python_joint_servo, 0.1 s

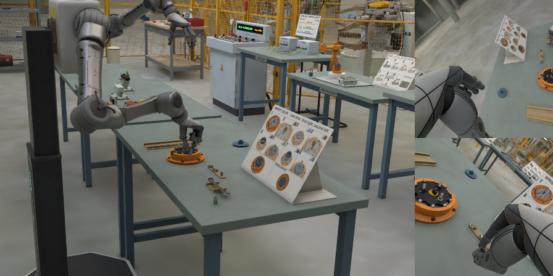R joints -17 47 -19 129 22 -56 21, 414 -342 116, 2 -1 -100, 95 30 1, 3, tips 16 36 134, 17 62 136, 7 48 70, -11 45 62. L joints 49 64 -26 128 82 -79 17, 568 210 467, 0 1 -100, -64 77 0, 104, tips 9 10 133, 25 -112 135, 6 -113 135, -11 -113 131. Torso joints 938. Base. Camera -314 -2210 743, 38 88 -28, 92 -39 2
right.servo_j([-0.303, 0.812, -0.334, 2.257, 0.380, -0.969, 0.359])
right.gripper.move(0.003)
right.move_thumb(0.016, 0.036, 0.134)
right.move_index(0.017, 0.062, 0.136)
right.move_middle(0.007, 0.048, 0.070)
right.move_ring(-0.011, 0.045, 0.062)
left.servo_j([0.854, 1.118, -0.454, 2.235, 1.433, -1.382, 0.291])
left.gripper.move(0.104)
left.move_thumb(0.009, 0.010, 0.133)
left.move_index(0.025, -0.112, 0.135)
left.move_middle(0.006, -0.113, 0.135)
left.move_ring(-0.011, -0.113, 0.131)
torso.move(0.938)
base.move(0.000, 0.000, 0.000)

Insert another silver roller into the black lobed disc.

right.servo_j([-0.195, 0.839, -0.456, 2.271, 0.455, -0.973, 0.267])
right.gripper.move(0.000)
right.move_thumb(0.017, 0.043, 0.132)
right.move_index(0.018, 0.055, 0.133)
